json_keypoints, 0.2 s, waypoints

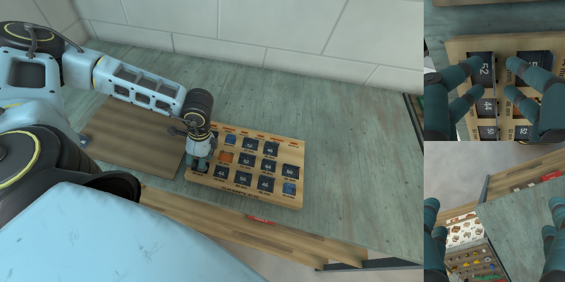R 332 -371 323, 0 0 -100, 0 100 0, 112, tips 19 -66 131, 19 66 131, -19 66 131, -19 -66 131. L 332 243 55, -3 -2 -100, 96 29 -3, 23, tips 18 20 131, 19 -20 131, -19 -20 131, -19 19 131. Base. Head 36 56. Camera 110 41 601, 45 33 -83, 59 -81 0
{"right": {"points": [332.7, -370.8, 442.8, 332.5, -436.7, 322.9, 332.5, -305.0, 322.8], "thumb": [18.6, -65.9, 131.1], "index": [18.6, 65.7, 131.2], "middle": [-18.6, 65.7, 131.2], "ring": [-18.6, -65.7, 131.2]}, "left": {"points": [335.3, 245.1, 174.9, 352.7, 249.2, 54.3, 311.2, 236.7, 55.6], "thumb": [18.3, 19.8, 131.2], "index": [18.6, -19.8, 131.3], "middle": [-18.6, -19.5, 130.8], "ring": [-18.6, 19.3, 130.6]}, "base": [0.0, 0.0, 0.000], "head": [0.628, 0.976]}

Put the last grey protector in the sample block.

{"right": {"points": [332.8, -370.9, 442.8, 332.5, -436.9, 322.9, 332.5, -305.2, 322.7], "thumb": [18.6, -65.8, 131.2]}, "left": {"points": [335.4, 244.2, 178.1, 353.2, 248.5, 57.5, 311.0, 235.7, 58.8], "thumb": [18.3, 19.9, 131.2], "index": [18.6, -20.1, 131.2], "middle": [-18.6, -20.1, 130.8], "ring": [-18.6, 19.1, 130.6]}, "base": [-0.1, 0.1, 0.000]}
